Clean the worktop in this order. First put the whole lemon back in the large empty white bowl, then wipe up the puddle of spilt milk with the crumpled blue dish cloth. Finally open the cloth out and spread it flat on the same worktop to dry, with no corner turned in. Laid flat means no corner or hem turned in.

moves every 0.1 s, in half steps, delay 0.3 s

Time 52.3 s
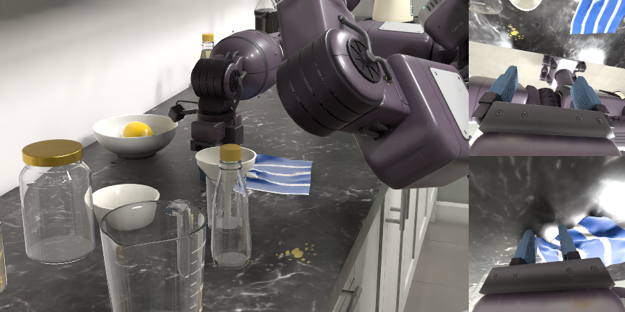C519 R491621584500600500547500588044e535574659 L532552536500600500532500595094e528549461

R489506506501482499522
R488506508501484501500
R489506506501484501500
R490506505
hold
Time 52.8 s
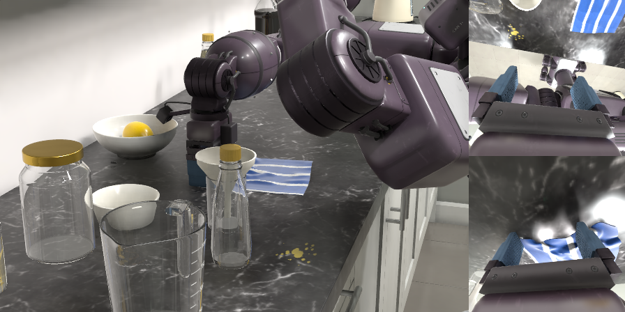C519 R489621585500600499534501594094e535575659 L532552536500600500532500595094e528549461

hold
hold
R483506506503496500500
R469506510501492499500
R462506511501490499500
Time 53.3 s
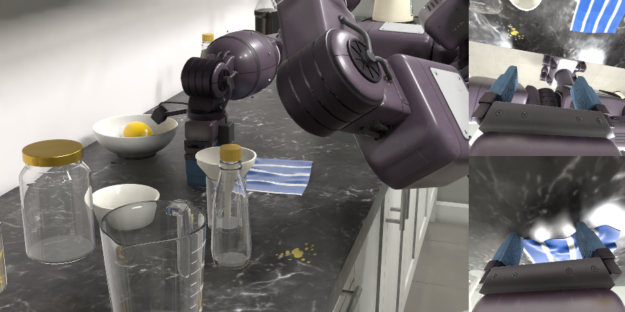C519 R487621585500600499529501596094e535575659 L532552536500600500532500595094e528549461

R465506511501492501500
R476504508501494501500
hold
hold
hold
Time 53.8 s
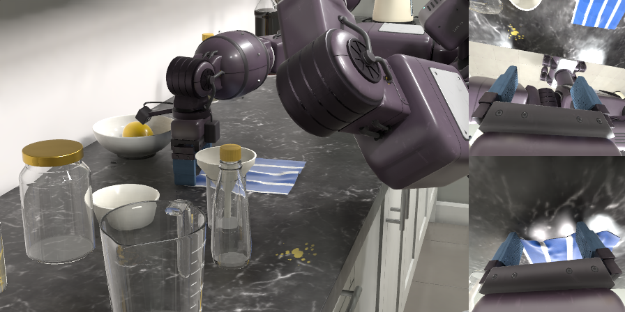C519 R480621587500600499522501598094e534575656 L532552536500600500532500595094e528549461

R499472501
R502440507
R520422529501502501500e513448533
R542430552500504500500
R554444574500506500500
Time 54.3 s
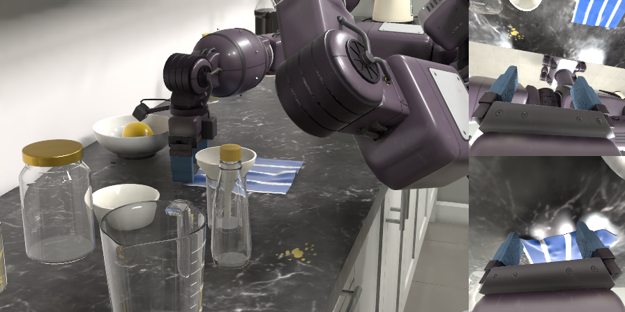C519 R479615588500600499522501598094e534572656 L532552536500600500532500595094e528549461

R558458584
R561460587501504499500
R564460587500506497500
R564460587500506497500
R563464585500506497500
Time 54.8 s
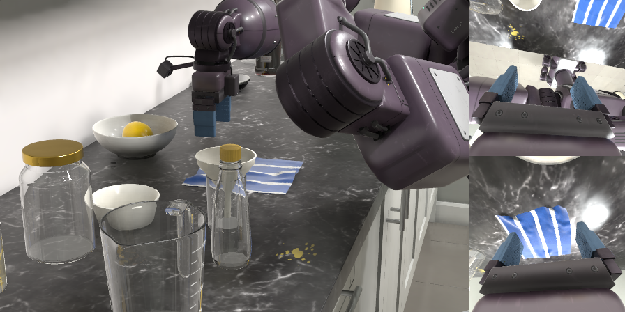C519 R493600606499600500525500597094e542563678 L532552536500600500532500595094e528549461

R563462585500506500500e565478580
R561462584500506500500e569478575
R554466574e563482561
R540478556500504497500
R522490532
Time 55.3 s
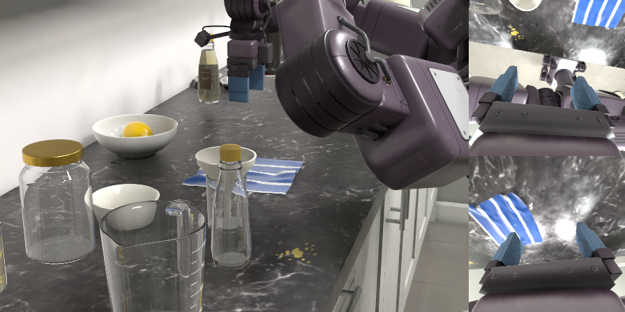C519 R509590629499600500530501595094e558558699 L532552536500600500532500595094e528549461

hold
hold
hold
R500500500
R497502497500500500488
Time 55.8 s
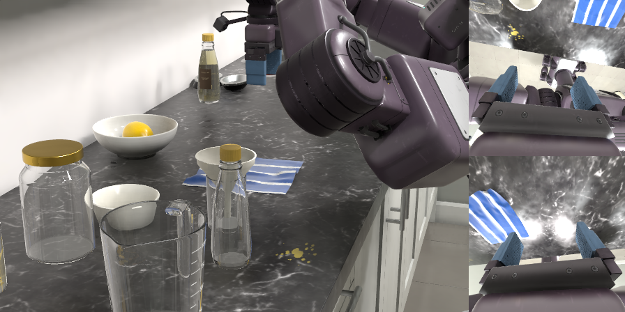C519 R515586637500600500532500595094e565557706 L532552536500600500532500595094e528549461

R484514479500498500500
R469528457500496500500
R454542435500496500500
R446548426500496500500
R443550423500496500500e439518430
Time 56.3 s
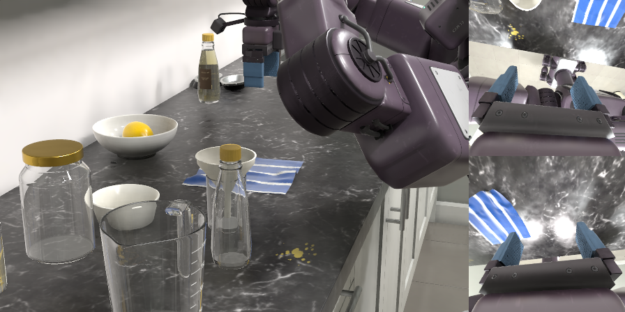C519 R511589632500600500531500595092e561558702 L532552536500600500532500595094e528549461

R443548423501494501500
R443548420500494503500
R443550420499496501500
R445550424500496500500
R449548434501496501500
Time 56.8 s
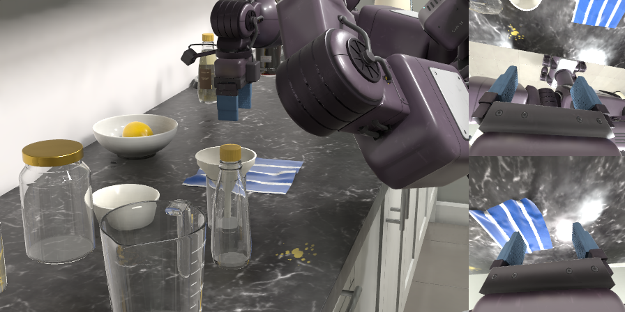C519 R497602612500600500527500596082e545564683 L532552536500600500532500595094e528549461

R467548459500496503500
R484546488
R498540509
R502532515
R503526517
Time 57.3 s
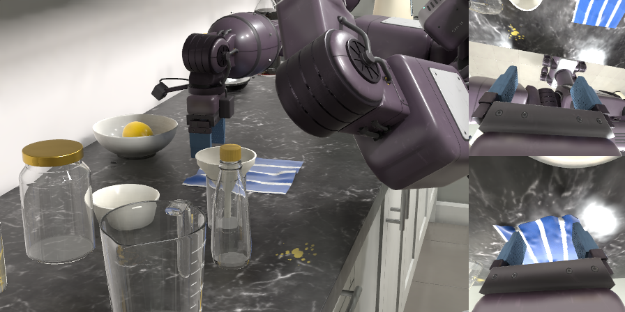C519 R487613598500600500524500597082e538570669 L532552536500600500532500595094e528549461

R503524517500500500509
R503514514
R503506514
R503506514
R502506515
